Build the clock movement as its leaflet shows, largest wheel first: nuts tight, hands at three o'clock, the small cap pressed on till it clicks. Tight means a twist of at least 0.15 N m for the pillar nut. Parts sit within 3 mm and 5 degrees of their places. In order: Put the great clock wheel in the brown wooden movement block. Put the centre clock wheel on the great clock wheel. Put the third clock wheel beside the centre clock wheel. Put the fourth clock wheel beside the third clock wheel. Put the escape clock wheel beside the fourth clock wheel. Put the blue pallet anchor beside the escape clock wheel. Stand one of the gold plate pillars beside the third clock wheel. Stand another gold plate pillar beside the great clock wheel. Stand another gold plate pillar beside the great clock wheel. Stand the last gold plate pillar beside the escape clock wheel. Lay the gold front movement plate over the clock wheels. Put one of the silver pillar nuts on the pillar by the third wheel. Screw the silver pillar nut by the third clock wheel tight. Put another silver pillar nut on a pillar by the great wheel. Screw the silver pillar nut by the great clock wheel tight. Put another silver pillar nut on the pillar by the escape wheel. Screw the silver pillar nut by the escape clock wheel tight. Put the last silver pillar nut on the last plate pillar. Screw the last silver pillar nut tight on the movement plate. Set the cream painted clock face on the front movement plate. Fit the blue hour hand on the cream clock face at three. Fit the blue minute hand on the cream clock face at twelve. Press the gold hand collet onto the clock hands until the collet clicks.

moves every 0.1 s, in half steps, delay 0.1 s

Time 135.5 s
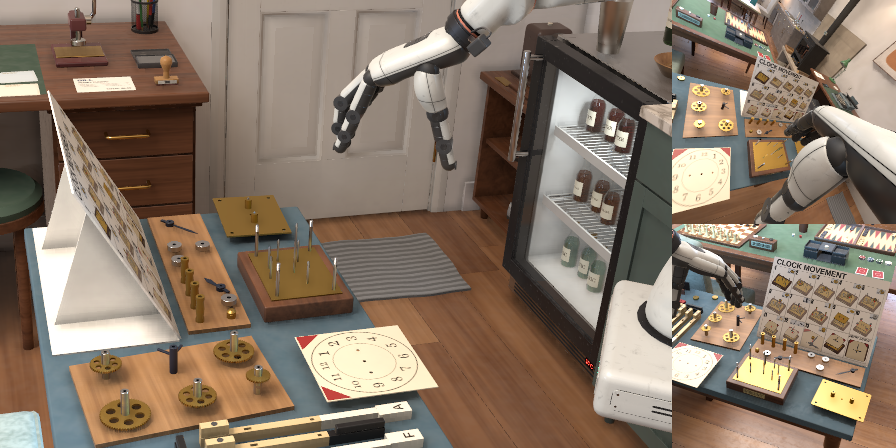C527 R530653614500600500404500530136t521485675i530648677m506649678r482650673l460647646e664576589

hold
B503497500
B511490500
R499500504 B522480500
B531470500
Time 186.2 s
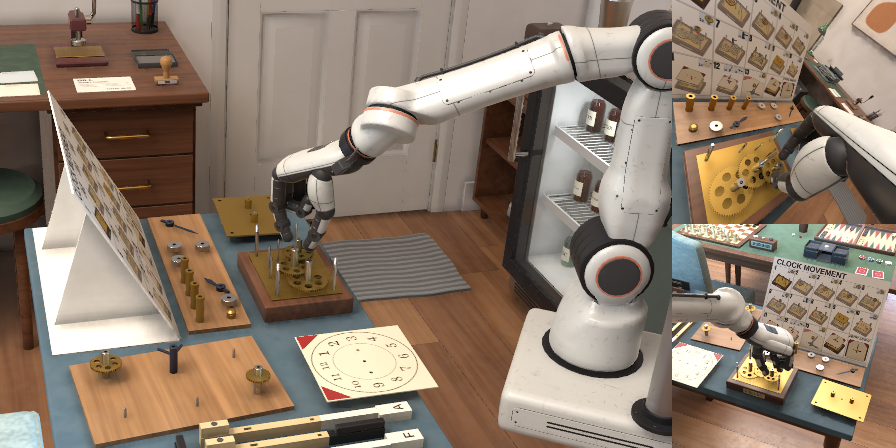C527 R496710649496600503416495553010t521544677i522588678m509562603r486557594l469555584e628614634

R502456501
R500446500
R500442500
R502442500
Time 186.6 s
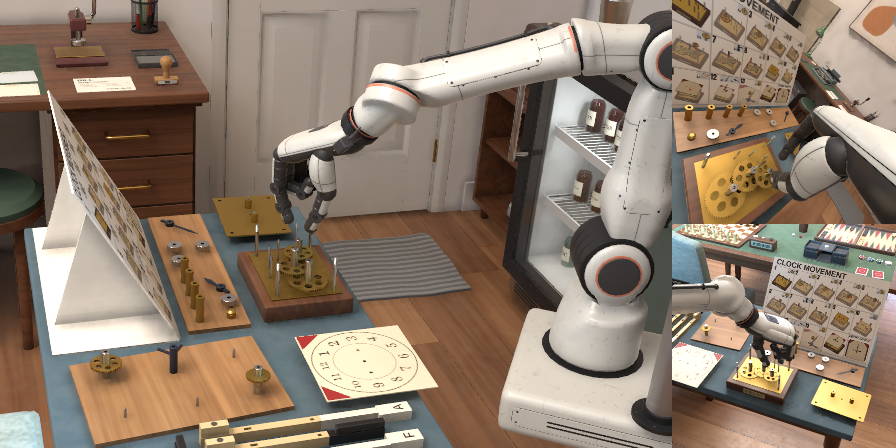C527 R496700649495600503416495554010t521544677i522589678m509562605r486557594l469555584e631615634

R502438501
R509450487
R523466459500496498500
R524480430501494498500
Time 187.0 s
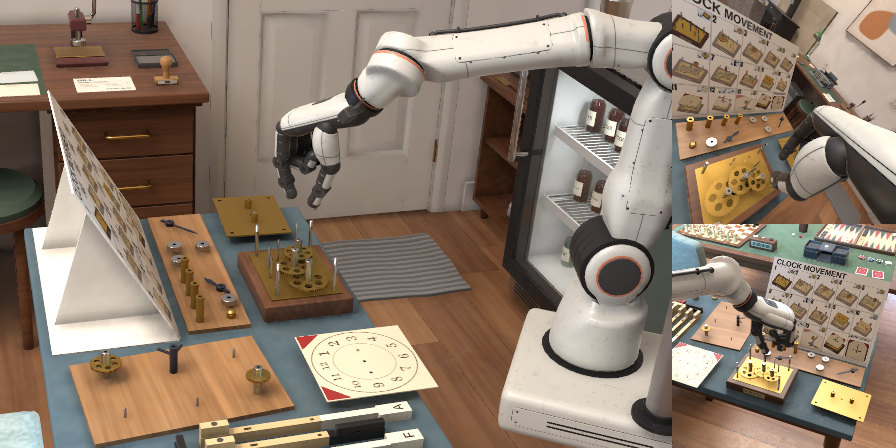C527 R498688647495600503416495553010t521544677i522589678m509562605r486557594l469555584e634615634

R510484407503494497500
R489488398503492497500
R472492396501492498500
R460496397501490498500
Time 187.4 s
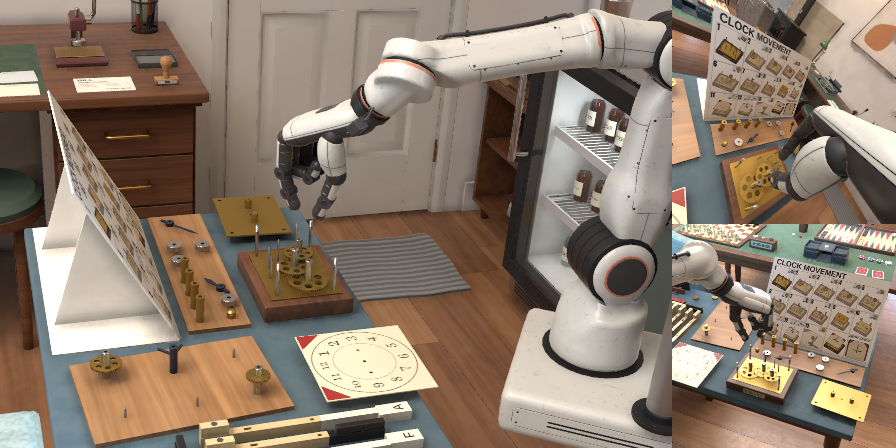C527 R499685630496600505413494549010t521544677i522589678m509562605r486557594l469555584e634615636

R452500399501490498500
R448502406501490498500
R442504407500490498500
R436506411500490500500
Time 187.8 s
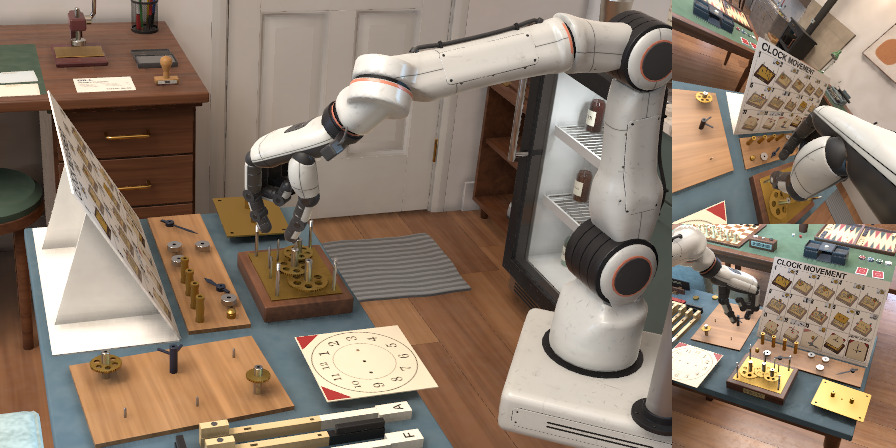C527 R488685605498600508410495543010t521544677i522589678m509562605r486557594l469555584e619615631

R435508413502490500500
R434512416502490500500
R428516419500490500500
R423518422500488502500
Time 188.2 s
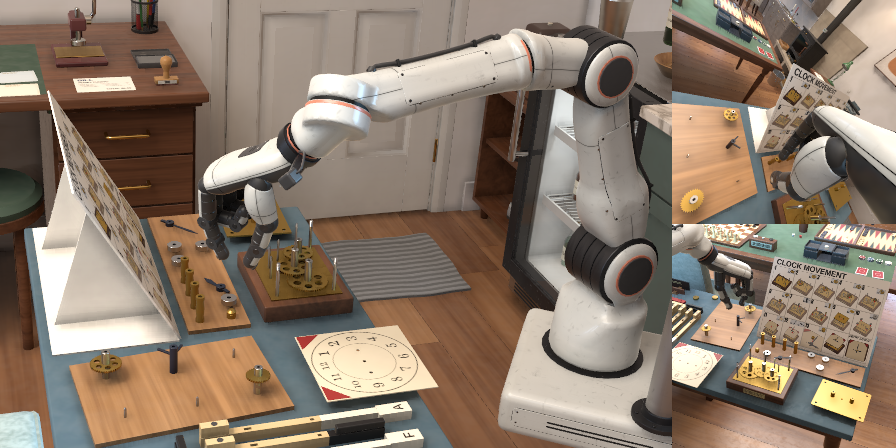C527 R473687586499599510407496536010t521544677i522589678m509562605r486557594l469555584e601619622

R424520428502490501500
R421526433502490501500
R418532442500490502500
R411538450500490502500
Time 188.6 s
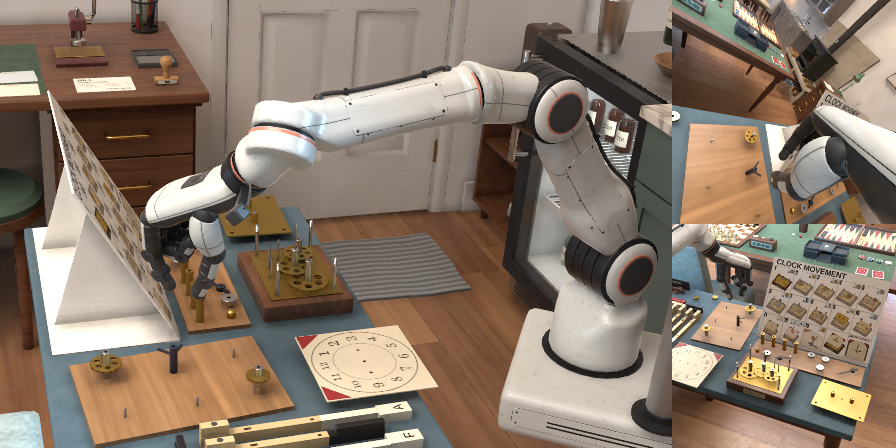C527 R456693571500599513404496529010t521544677i522589678m509562605r486557594l469555584e582629610

R412546462501492504500
R416554478501492504500
R427556498501492504500
R445544510
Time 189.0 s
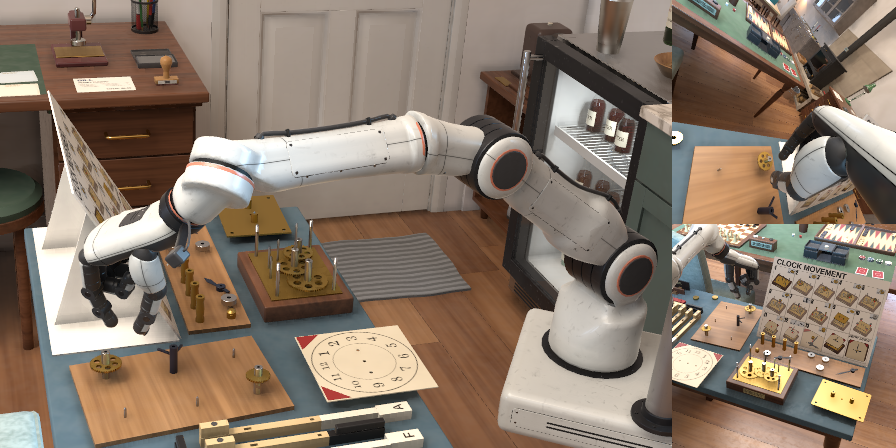C527 R438704563500599515403496523010t521544677i522589678m509562605r486557594l469555584e564648601

R466528513
R482514511499498502500
hold
hold
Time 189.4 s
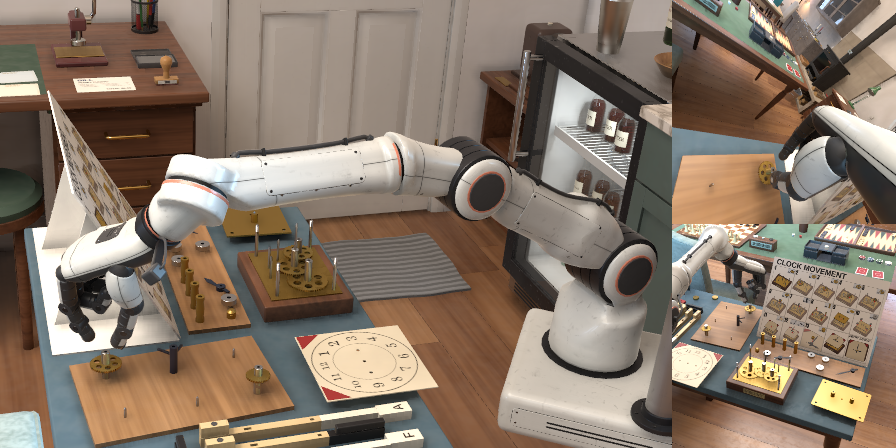C527 R431710565499599515402496521010t521544677i522589678m509562605r486557594l469555584e558656600

hold
hold
R503506503
R505514505
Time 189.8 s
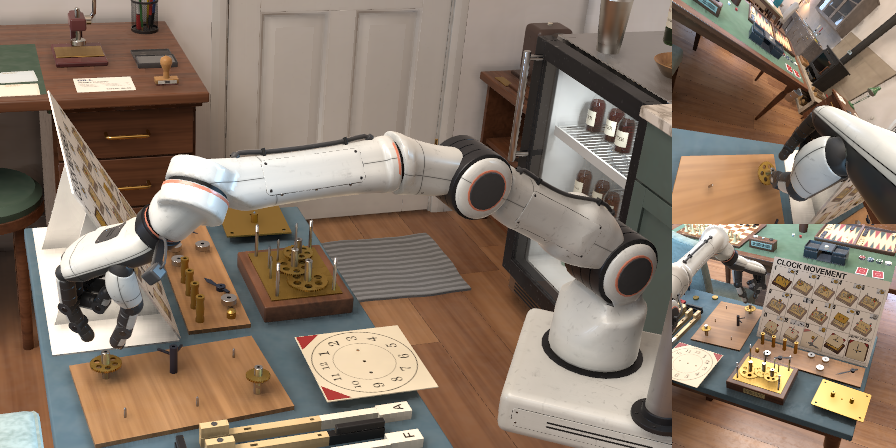C527 R431710565498599515402495521010t521544677i522589678m509562605r486557594l469555584e558656601

R505520505
R505524503
R502520501
R502514501
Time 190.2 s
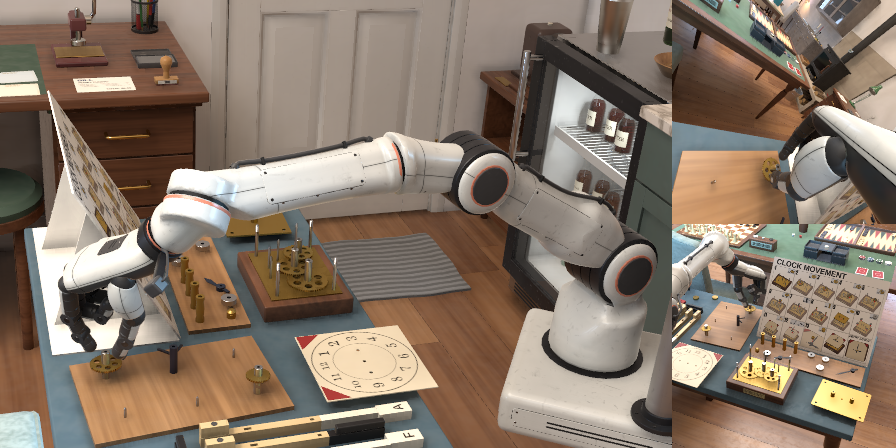C527 R431715566499599515402495521010t521544677i522589678m509562605r486557594l469555584e559654601

R502506501
hold
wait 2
Rt500504500i500496500
Rt501506500i501494500
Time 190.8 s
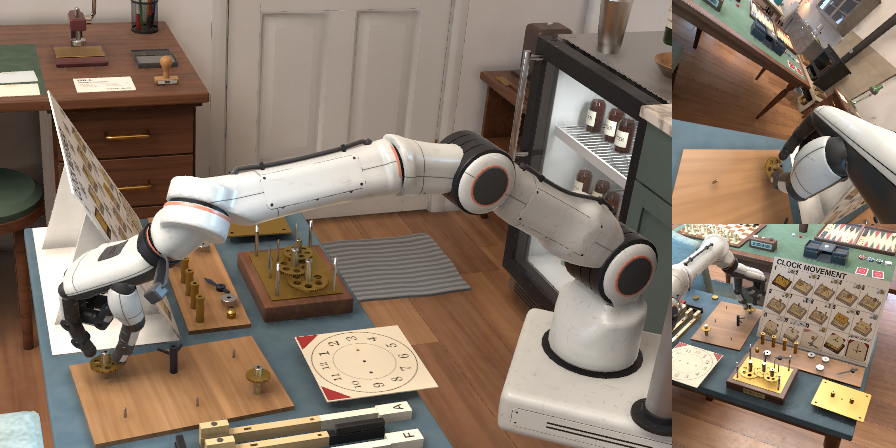C527 R431717566498599515402495521010t521544677i522589678m509562605r486557594l469555584e559654601

Rt500506500i501494500
Rt500506500i501494500
Rt500506500i501494500
R502498501t500501500i501494500
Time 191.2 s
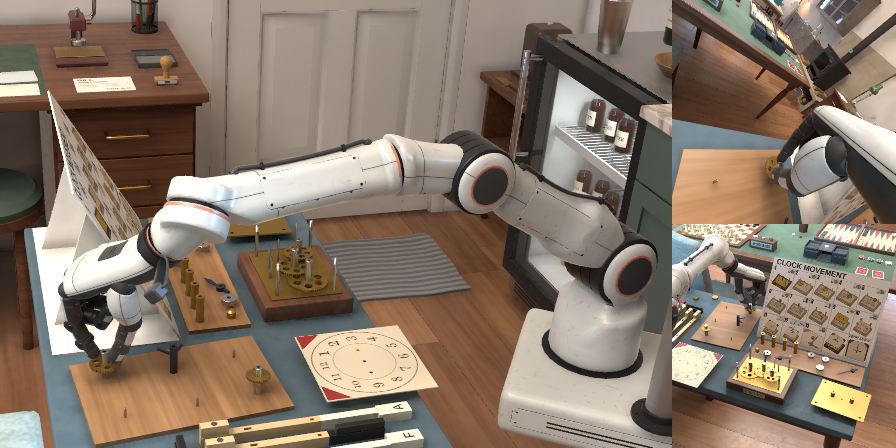C527 R431717566498599515402495521001t521550677i523582679m509562605r486557594l469555584e559654601

Rt500503499i500497499
Rt501507497i501494497m500500498r500500497l501500498
R502498501t501510497m500499495r500500496l501501496
R502494501i501493498r500500496
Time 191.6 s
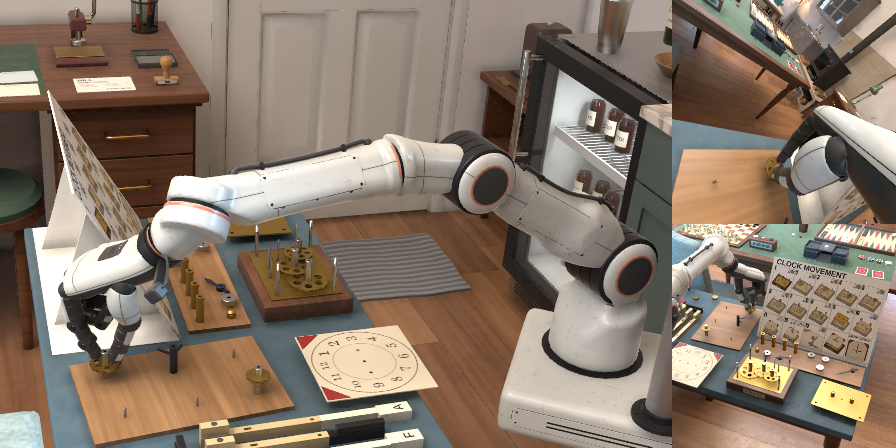C527 R431717566498599515402495521000t521551677i523580679m509562605r486557593l470555584e559654601

R502488501m500500495r500500496l501501496
R502482501i501492498m500500495r500500496l501501497
R502478501r500500496l500501497
R502476501m500500496r500501496l500501497
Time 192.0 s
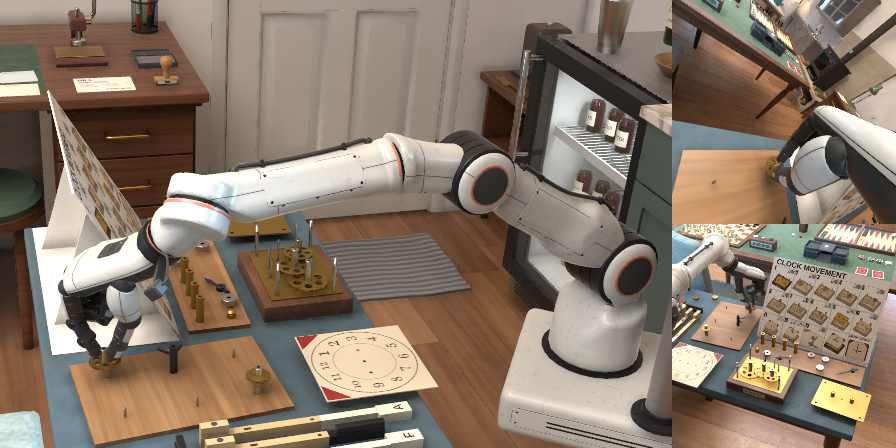C527 R431715566498599515402495521000t522552677i523580679m509562598r486557588l470557579e559654601

R502476501m500500496r500501496l500501497
R502482501
Rm500501497r499501498l500501498
hold
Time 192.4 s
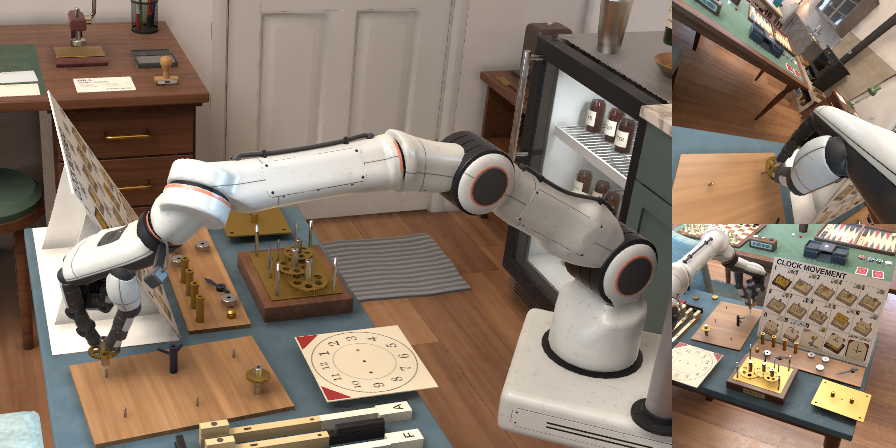C527 R431711566498599515402495521000t521552677i523580679m509562593r486558583l470558575e558655601

Rr499502498
R504496501
R510488498500502500500
R517476494500504502500
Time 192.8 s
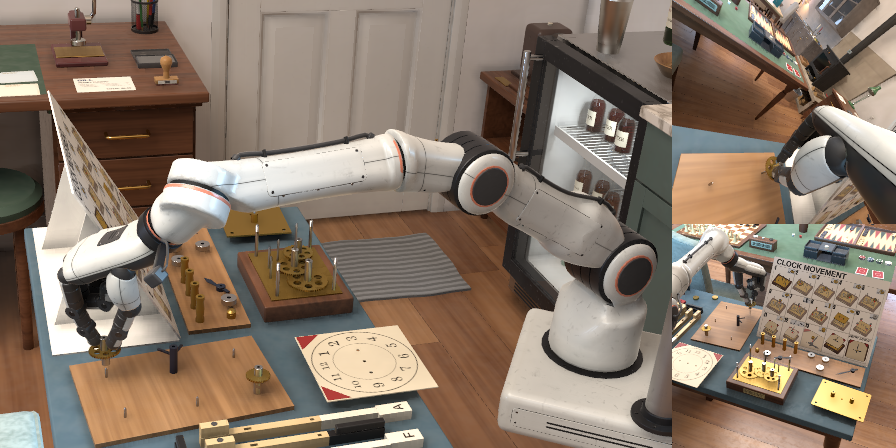C527 R431711566499599515402495521000t521552677i523580679m509563592r485560581l469559574e558655601

R535456491500510502500
R554440495500518500500
R570432507500522498500
R580434523501524498500
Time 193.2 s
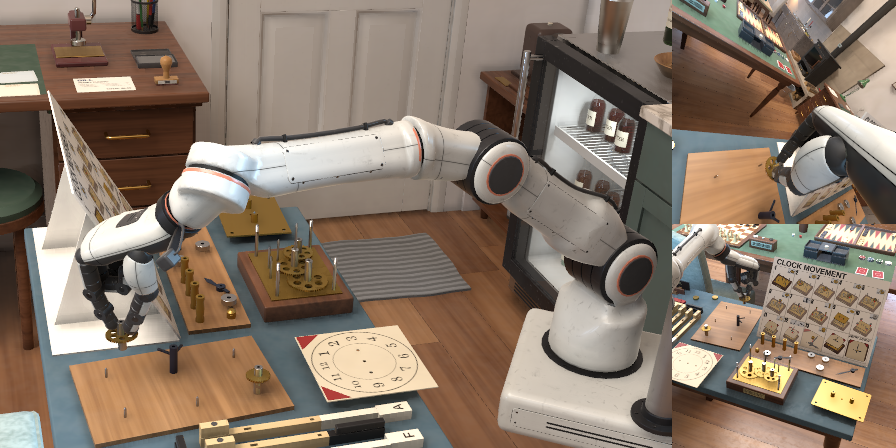C527 R440701564499599514405494531000t522552677i523580679m509563592r485560581l469559574e563650600

R582440541501526498500
R581448552501528498500
R580456565501532498500
R578464571501532498500
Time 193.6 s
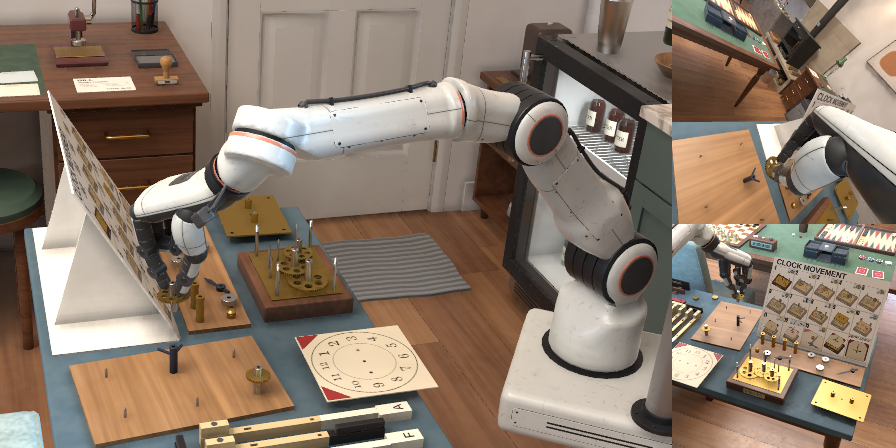C527 R457689573501599514413494549000t522552677i523580679m509563592r485560581l469559574e575636605

R576470580501532496500
R572474583503532495500
R567478586503534495500
R564482589503534495500
